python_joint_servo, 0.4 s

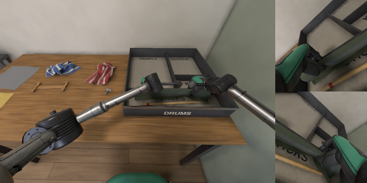R joints 23 56 -27 107 32 -56 37, 543 -303 73, 14 0 -99, 99 -2 14, 2, tips 16 37 123, 21 54 125, 4 55 124, -12 57 121, -27 55 109. L joints 53 7 -67 85 6 -80 65, 547 -78 74, 14 0 -99, -99 1 -14, 0, tips 15 -35 124, 20 -49 124, 4 -49 124, -12 -51 121, -28 -52 110. Torso joints 282. Base. Head 0 43. Camera 120 0 535, 67 0 -74, 0 -100 0
right.servo_j([0.396, 0.973, -0.474, 1.869, 0.557, -0.978, 0.651])
right.gripper.move(0.002)
right.move_thumb(0.016, 0.037, 0.123)
right.move_index(0.021, 0.054, 0.125)
right.move_middle(0.004, 0.055, 0.124)
right.move_ring(-0.012, 0.057, 0.121)
right.move_little(-0.027, 0.055, 0.109)
left.servo_j([0.932, 0.116, -1.162, 1.484, 0.106, -1.395, 1.135])
left.gripper.move(0.000)
left.move_thumb(0.015, -0.035, 0.124)
left.move_index(0.020, -0.049, 0.124)
left.move_middle(0.004, -0.049, 0.124)
left.move_ring(-0.012, -0.051, 0.121)
left.move_little(-0.028, -0.052, 0.110)
torso.move(0.282)
base.move(0.000, 0.000, 0.000)
head.move(-0.001, 0.749)

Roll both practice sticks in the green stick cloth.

right.servo_j([0.379, 0.969, -0.480, 1.863, 0.545, -0.965, 0.655])
right.gripper.move(0.000)
right.move_thumb(0.016, 0.043, 0.121)
right.move_index(0.021, 0.049, 0.123)
right.move_middle(0.004, 0.054, 0.124)
right.move_ring(-0.012, 0.056, 0.121)
right.move_little(-0.027, 0.054, 0.109)
left.servo_j([0.933, 0.116, -1.190, 1.468, 0.111, -1.386, 1.166])
left.move_thumb(0.016, -0.045, 0.121)
left.move_index(0.020, -0.045, 0.123)
left.move_middle(0.004, -0.048, 0.124)
left.move_ring(-0.012, -0.050, 0.121)
left.move_little(-0.028, -0.049, 0.110)
